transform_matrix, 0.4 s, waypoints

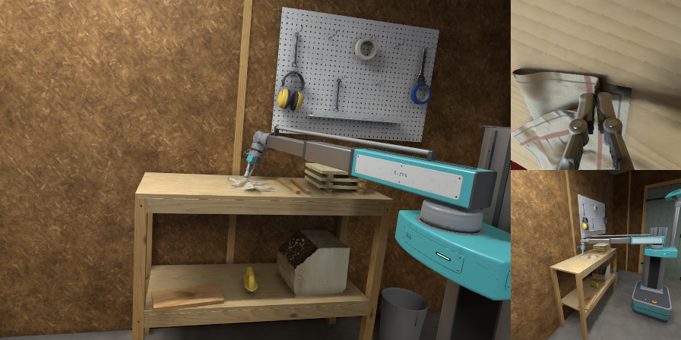R 409 -941 904, 32 10 -94, -87 -36 -33, 2. Camera 760 760 1242, -22 -96 -17, -97 21 8
matrix: 0.370 -0.873 0.317 0.409 -0.929 -0.357 0.102 -0.941 0.024 -0.332 -0.943 0.904; gripper: 0.002

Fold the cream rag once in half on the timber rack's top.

matrix: 0.370 -0.873 0.317 0.400 -0.929 -0.357 0.102 -0.942 0.024 -0.333 -0.943 0.904; gripper: 0.016
